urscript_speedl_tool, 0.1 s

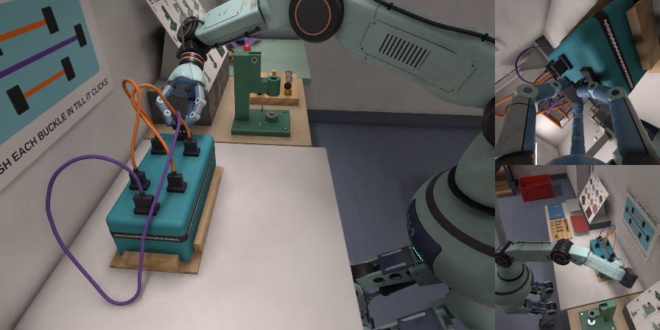R -152 342 606, -8 54 -84, 92 37 15, 22, tips 0 -25 145, 7 4 139, -20 13 145. Base. Camera 499, 0 61 80, 100 0 0

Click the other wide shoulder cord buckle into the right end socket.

speedl(in_tool([0.003, -0.002, 0.006, 0.00, 0.00, 0.00]), a=5)
rq_move(243)
set_thumb([0.000, 0.000, 0.000])
set_index([0.000, 0.000, 0.000])
set_middle([0.000, 0.000, 0.000])
set_base([0.000, 0.000, 0.00])
